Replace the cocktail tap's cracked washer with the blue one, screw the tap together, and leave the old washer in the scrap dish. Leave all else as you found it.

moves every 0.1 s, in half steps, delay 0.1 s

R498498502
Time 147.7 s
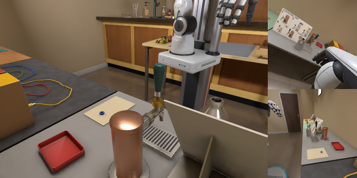C526 R612517441500600500421500439136t521485675i530648677m506649678r482650673l460647646e571442547

hold
Ri501500500m501500500r500485502l500497502
Ri503500500m502500500r501441491l502469509
Rm503500500r502416458l509424494
Ri503501500r503429424l511413455
Rr501467433l506445432
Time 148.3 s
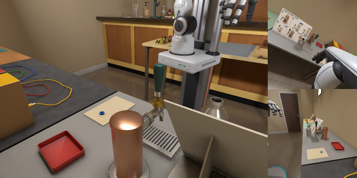C526 R612517441500600500421500439136t521485675i533648677m508649678r484574648l466589650e571442547

Rr501494464l502484451
R498500502l501501481
Rr501500498l501502495
Rl500502495 B504502500
Rl500501496 B515508500
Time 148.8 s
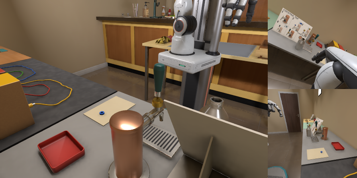C526 R612517441500600500421500439136t521484675i534648677m509649678r486557595l470555588e571442546

B528515500
B540521500
B546525500
B547526500
B544524500
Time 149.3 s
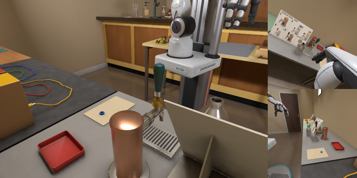C526 R603517421500600500421500439136t521484675i534648677m509649678r486557594l469556585e564442530

B535519500
B523512500
B510505500
hold
hold
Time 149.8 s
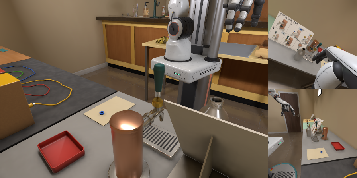C526 R596517407500600501421500439136t521484675i534648677m509649678r486557594l469556585e556442513

hold
hold
hold
hold
R481492492500506498500t500503501i500497501m500497500
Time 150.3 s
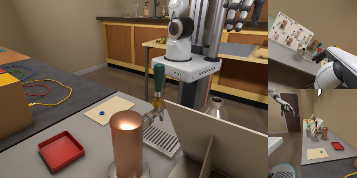C526 R597517408500600500421500439136t521484675i534648677m509649678r486557594l469556585e557442513

R462488478503514495500t500508502i500491501m500492500
R437490460506526489500t500512501i500488500m500488500
R417494448507536487500t500511501i500490500m500488500
R403498439508544483500t500510499i500491499m500488500
R393502435508552481500t500510500i500488500m500488500
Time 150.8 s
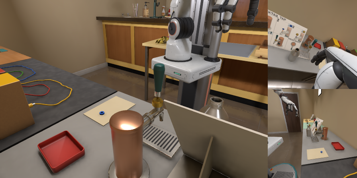C526 R582515398510599504410511459116t522497677i534635678m509636678r486557594l469556585e561442509

R391504434504556480500t500511500i500489500m500488500
R389506434502560480500t500512500i500488500m500488500
R388508438500562480500t500511500i500488500m500488500
R390510438497560483500t500510500i500488500m500488500
R392510438495560493500t500510500i500488500m500488500
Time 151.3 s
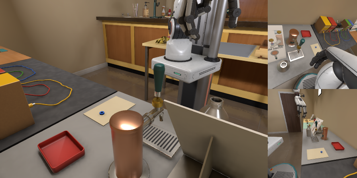C526 R554517379532595497406532513080t522514677i534615678m509616678r486557594l469556585e565443488

R397510437498558500500t500510500i500490500m500489500
R403512439500554502500t500509500i500495500m500495500
R403516439499552504500t500499500m500499500
R413516447497544504500t500509499i499493499m500494499r500500498l501500498
R427514458498534502500t500501500i500499500m500498500r500500499l501500500
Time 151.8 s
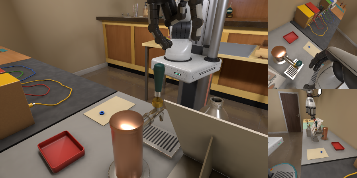C526 R526520360528594480426534558059t522524677i534605678m509605678r486557594l470556585e557452462

R449512471498522502500t500505500
R471512484498512502500r500500501
R489506494498506502500i500501500
hold
hold
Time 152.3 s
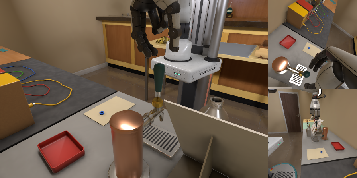C526 R515524354524594476436534569052t522529677i534603678m509603678r486557594l470556585e551460450

hold
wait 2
R501496504
R501494506
hold
R501498504
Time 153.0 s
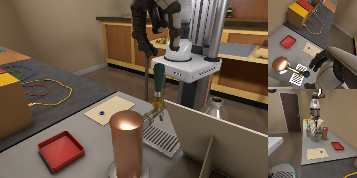C526 R515523354524594475436534568052t522530677i534603678m509603678r486557594l470556585e551459451

hold
hold
R501504504500524500500
R503514507500552500500
R507526506502578500500
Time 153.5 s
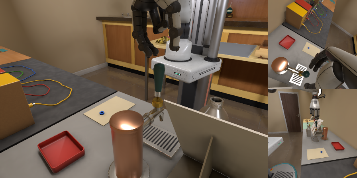C526 R516524354522594474441534573052t522530677i534603678m509603678r486557594l470556585e551460450

R507532504502596500500
R507536504502602500500
R507534504502600498500
R505530503503594496500
R504528501503590496500
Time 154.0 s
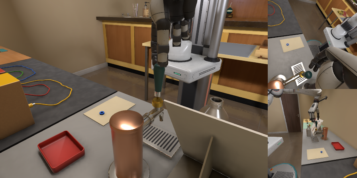C526 R516532354493595468517533593052t522530677i533603678m509603678r486557594l470556585e548467442

R504524501500576498500
R504520501498560498500
R502510502498538498500
R500502502498516498500
hold
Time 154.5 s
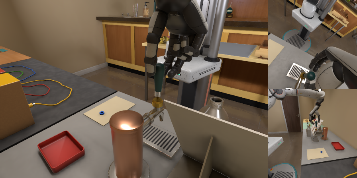C526 R516539354477595481571530564052t522530677i533603678m509603678r486557594l470556585e544471440

hold
hold
Rt500505500i500495500m500495500
hold
Rt500505500i500495500m500495500
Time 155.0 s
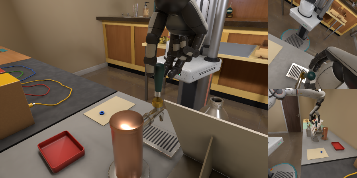C526 R516539354477595480572530563048t522532677i534601678m509601678r486557594l470556585e543471440

Rt500504500i500495500m500495500
Rt499504500i500495500m500495500
R501498504t499504500i500495500m500495500
Rt500505500i500495500m500495500
Rt500505500i500495500m500495500
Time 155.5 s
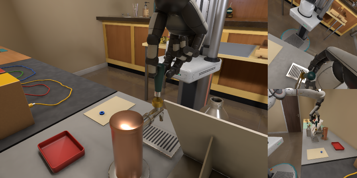C526 R516539354477595480572530563033t521538677i533593678m509593678r486557594l470556585e543471440

Rt500500499i500495500m500495500
Rt500499500i500495500m500495500
Ri500495500m500495500
Ri500495500m500495500
R497498504498482500500i500500499m500495500
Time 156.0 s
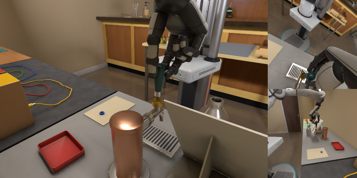C526 R516539354477595480572530563026t521538677i534587678m508585678r486557594l470556585e543471440

R492498507498448502500m500495500
R490498508500420502500t501509498i499495498m500497498r500500499l500500499
R488496508502406502500t502522494i498487497m500492495r500501497l500500497
R487498505502400502500t503534489i497481495m500486492r500500496l501500496
R485496503502394502500t502536487i496478493m499483492r500500496l501501496
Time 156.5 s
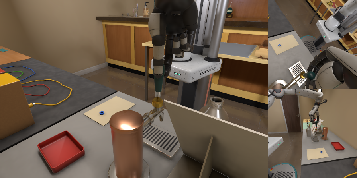C526 R516539354495595469520531593021t524542676i534587678m508582677r486557592l470556583e546469441

R484496501499386504500r500500496l501501496
R486498499499386504500r500500496l501501496
R489498496497382504500r500501496
R491496492498384502500t503536487r500501496l500501497
R493496492498386502500m501485492r500501496l500501497
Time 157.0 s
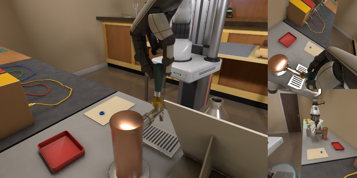C526 R514539355525595482427531560020t521542676i533585678m507581677r486557586l470557577e551461449

R496498491496388501500
R500498492494390501500r499501497l500501497
R502496492494396499500
R504498493496406499500r499502498
R505498495496412499500
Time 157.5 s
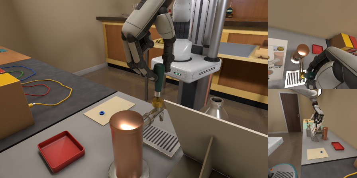C526 R514539354528595514411531466021t521542676i534585678m508582677r486558581l469559573e552454460

R507498495495416497500
R509498498497420495500r500502498l500501499
R508498500497424495500
R508498500499424496500
R510498502499426496500
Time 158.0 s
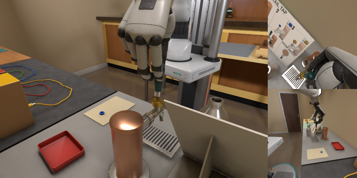C526 R514539353510595529463531412020t521542676i534585678m509582677r486561579l469560572e550452462

R509498504501426496500
R509498506501424496500
R509498506501422494500
R509498508503420495500
R508498510505420497500
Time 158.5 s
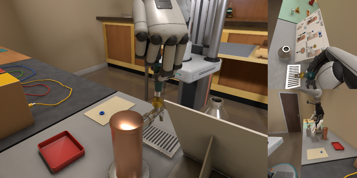C526 R514539353488595527533530411020t521542676i534585679m509582677r486561579l469560572e546455459

R508498512504420499500
R507498514504418499500
R505498513504418499500
R503498515506418499500
R501498515506416499500
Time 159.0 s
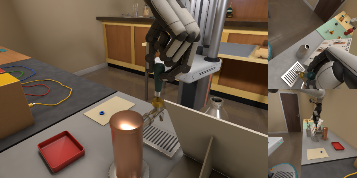C526 R515539353471595509587530461020t520542676i534585678m509582678r486561579l469560572e543461452

R499498514506416501500
R499498514505422503500t505536487i496479492m499485493
R498498512505450503500
R498498508505484503500
hold
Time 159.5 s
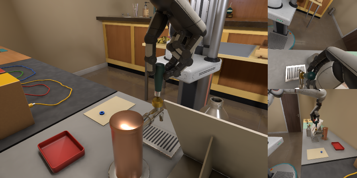C526 R516539354472596491593530522020t520542676i533585678m508582677r486561579l469560572e542467444

hold
Rt503520494i498488496m500492497
R496498507501504504500t500502500i500499500m500499500
Rt500499500i500501500m500501500
R497498505501510504500t500499500i500502500m500502500
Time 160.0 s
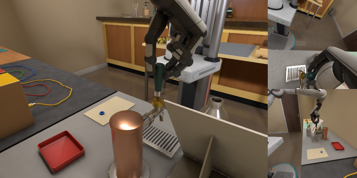C526 R516539354471595493593530521022t519540677i533586679m508582678r486561579l469560572e542468443

R498498502502540502500t501499500i500502500m500503500
R498498500500570502500t501498500i500503500m500503500
R496498497500584502500t502494500i500509500m501511500r500499502l500499502
R497498495498590502500t501492500i500511500m501516500r500497509l501496505
R497498495496590501500t501496500m501515500r500499507l501497508
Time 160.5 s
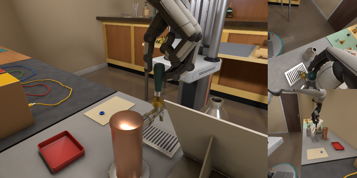C526 R515539354470595511591531472035t520536677i533593679m508591678r486560580l468559573e542465446

R496496497496588501500t501500500i500504499m501505500r500499505l501499504
R495496497496586501500m500498500r500500503l501500502
R495496497496584501500r500500503l500500502
R494496499496582501500r500500503
R494496501495580503500r500500503l500500502
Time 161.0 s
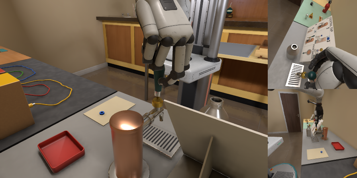C526 R515539354487595530541532415044t521534677i533599678m509599678r486559589l469557580e544458455

R494496501497580504500i500499500r500500503l501500502
R496496501498580502500r500500503l501500502
R493496503498578502500r500499502l501500502
R493496503497578504500l500499502
R495496503497578504500r500499501
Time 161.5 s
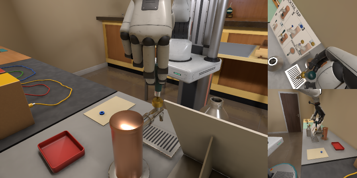C526 R514539354511595530471532410043t521534677i533598678m509599678r486558593l470556583e548453461

R497496504499578504500
R497498505500580502500l501500501
R496498507500588502500
R496496507502590502500
R498496508502596502500
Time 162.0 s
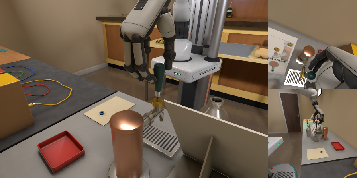C526 R514539354529595514415532457043t521534677i533598678m509599678r486557594l470556585e552452463

R498500508502604502500
R502498509502610502500
R504498511502614500500
R504500509502616500500
R505500507502616498500
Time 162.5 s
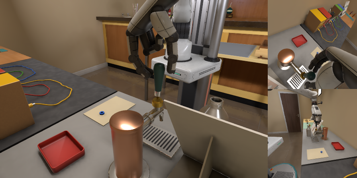C526 R514538355526595482420531551043t521534677i533598678m509599678r486557594l470556585e552457455

R507500506502614498500
R509500506502616498500
R509502504500612498500
R507500504500608498500
R506500501500606498500
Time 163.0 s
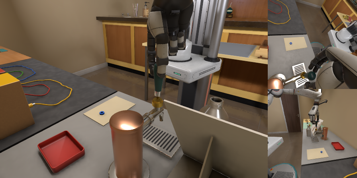C526 R515538354497595469508531595043t521534677i533598678m509599678r486557594l470556585e548467443

R506500499500598498500
R506498499498590500500
R504496501498560500500
R502496502498524498500
hold
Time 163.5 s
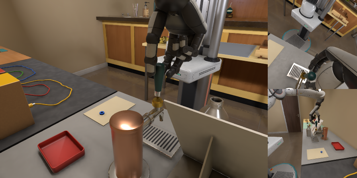C526 R515539354476595480571531563043t521534677i533598678m509599678r486557594l470556585e543471440

R499498504498500500500
hold
Rt500502500m500499500
Rt500506500i500496500m500495500
hold
Rt500505500m500495500
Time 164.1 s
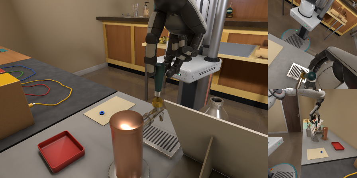C526 R515539354477595480571531563040t521536677i533597678m509597678r486557594l470556585e543471441

Rt500505500i500496500m500495500
Rt500505500m500495500
Rt500500499i500496500m500495500
Rt500499499i500496500m500495500
Ri500496500m500495500
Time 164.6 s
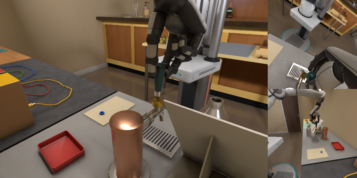C526 R515539354477595480571531563028t521541677i533591678m508589678r486557594l470556585e543471441

Ri500496500m501500500
Ri500496500
R497498504500474500500i500496500
R495498505498436500500t500502500i500500499m500498499
R494496507498414500500t501516496i499494497m499490496r500500497l500500498
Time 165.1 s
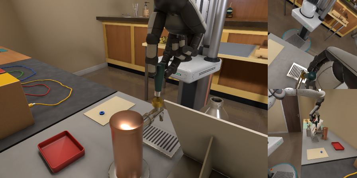C526 R515539354479595478566530568026t521540676i534586678m509588678r486557594l470556585e543471440

R492496507500402502500t503529491i498487495m499485494r500500496l501500496
R491498504502398502500t503536487i497483494m499482492r500500496
R491498502502392502500r500500496l501501496
R492498500500388502500i497485495m499482492r500500496l501501496
R492498498499384504500r500500496
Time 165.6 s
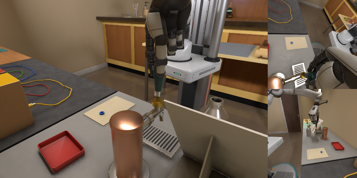C526 R515539354507595470485531594022t522542676i533585677m509586678r486557589l470556581e548466444

R493498496497386504500r500501496l500501497
R495498497498386502500r500501496l500501497
R497498495498384502500
R499498496496388501500t501535487r499501496l500501497
R501498496496388501500
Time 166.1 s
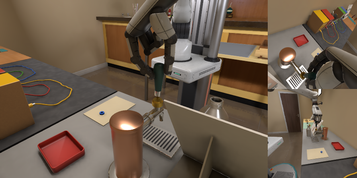C526 R514539354530595493409531528022t523542676i533585677m509586678r487558583l470558575e552457454

R503498496496396499500
R503498496496404499500r500502498l500501499
R504498499496410499500
R504498501496416497500
R504498501497422495500
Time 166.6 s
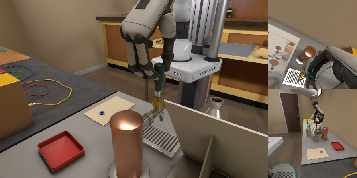C526 R514539353522595522427531440021t522543676i533585677m509586678r486560580l469559573e552453462

R504498501497422495500
R504498503499424496500
R505498503499424496500
R505498503499424496500
R505498505501422496500
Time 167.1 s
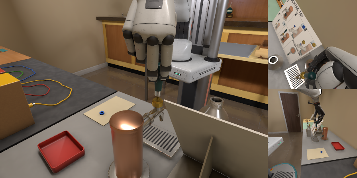C526 R515538353502595531489531406021t522543676i533585677m509586678r486560580l469559573e549453461

R505498505503422496500t500534488i498485495r499501499
R505498505503422496500
R505498507502420498500
R505498507502418498500
R502498509504418499500
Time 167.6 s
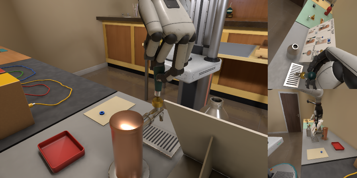C526 R515538353480595523557531424021t522543676i534585677m509586678r485561579l469559572e545458456

R502498509504416499500
R502498509504416499500
R500498508504418501500
R500498510504416501500
R500498508506428501500
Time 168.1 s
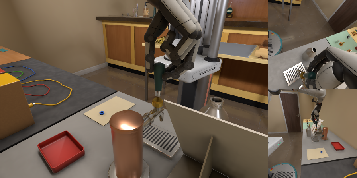C526 R515538354470595501595530489021t522543676i534585677m509586678r485561579l469559572e542465447

R499498504505462503500
hold
hold
Rt500529490i497488496m500484493
R500498502502504502500t499512497i499495499m500493498
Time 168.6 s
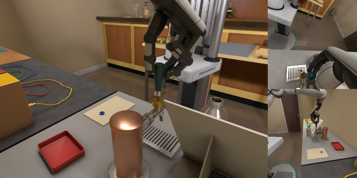C526 R515538354471595492593530522021t522543676i534585677m509586678r485561579l469559572e541469443

Rt500499500i500501500m500501500
R500498502499508504500t500499500
R500498500499538504500t500499500i500502500m500502500
R500498498500570502500t500498500i500502500m500502500
R501498496500584500500t500496500i500505500m500505500r500500501l500500501
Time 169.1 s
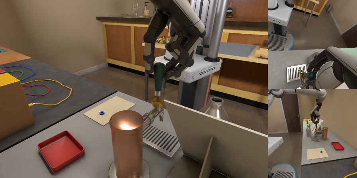C526 R515538354469595497595531509026t521540676i534587678m509588678r485561579l469559572e542468444

R499498496498588500500t500492500i500511500m500511500r501496504l500500504
R499496496496588501500t500495500i499511500r500497509l501497507
R496496497496588501500i499506500m500506500r500498506l501498504
R496496499496584501500r500500504l501497506
R496496501496582501500m500499500r500500503l501498504
